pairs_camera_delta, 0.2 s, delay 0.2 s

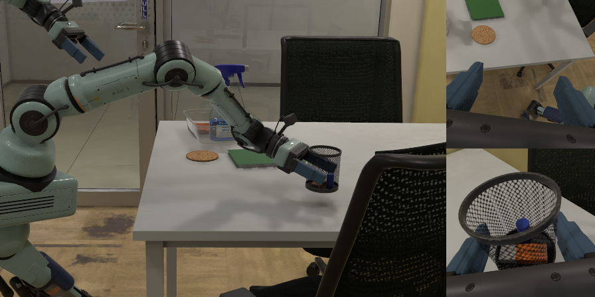R 252 60 1517, 83 47 -29, -44 25 -86, 82. L -379 -264 1761, 72 69 -8, -30 20 -93, 94. Camera 1337, 2 -96 -29

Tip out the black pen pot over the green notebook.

R: position x=-20 y=-20 z=+63 rotation rx=-0.1 ry=-17.5 rz=-4.6 grip=-10 | L: position x=+0 y=+0 z=+0
